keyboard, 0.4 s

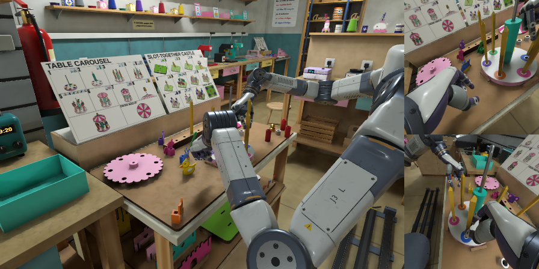R 178 347 910, 18 88 -44, -93 0 -38, 1, tips 15 33 124, 17 54 126, 7 45 63, -10 42 56, -22 42 51. L 39 384 690, 28 93 25, 66 0 -75, 11, tips 15 -28 125, 15 -65 126, 6 -43 74, -10 -40 66, -22 -39 59. Base. Camera 471, 0 39 92, 100 0 0

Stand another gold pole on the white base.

R> a1 f3 e1 x1 L> x1
